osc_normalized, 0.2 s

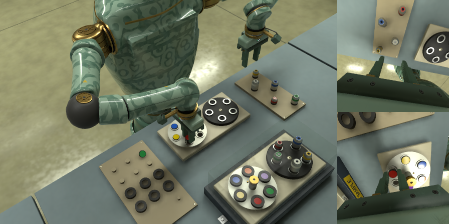R 409 -115 918, 0 1 -100, -100 0 0, 24. L 316 261 985, -1 0 -100, 0 -100 0, 47. Camera 936 -494 1764, -58 34 -74, 58 81 -8

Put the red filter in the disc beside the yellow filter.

[0.002, 0.001, -0.036, 0.000, 0.000, 0.000, 0.64, 0.000, 0.000, 0.000, 0.000, 0.000, 0.000, 0.14]
